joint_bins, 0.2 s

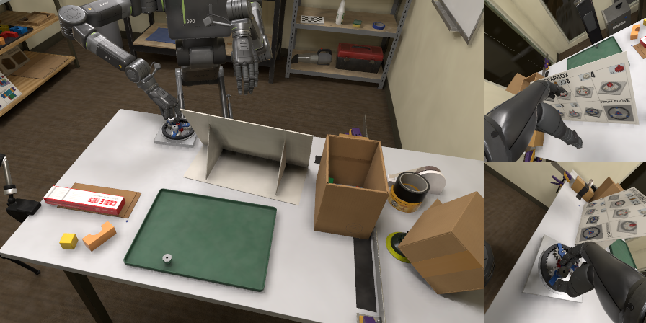R joints 92 55 -113 109 83 -30 -5, 446 -165 64, 0 0 -100, 52 86 0, 29, tips 15 25 125, 24 69 125, 6 68 126, -10 40 64, -21 39 58. L joints 70 -1 -22 79 11 -107 23, 622 83 306, 0 0 -100, -100 0 0, 96, tips 15 12 123, 21 -106 124, 4 -106 125, -13 -107 122, -28 -104 102. Torso joints 260. Base. Camera 1615 -94 871, -72 14 -67, 17 98 2

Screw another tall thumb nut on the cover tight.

120 123 142 110 184 106 41 77 128 128 128 128 128 128 128 128 128 128 128 129 128 128 129 128 128 128 128 128 128 128 255 128 128 128 128 128 128 128 128 128 128 128 128 128 128 128 128 128 128 128
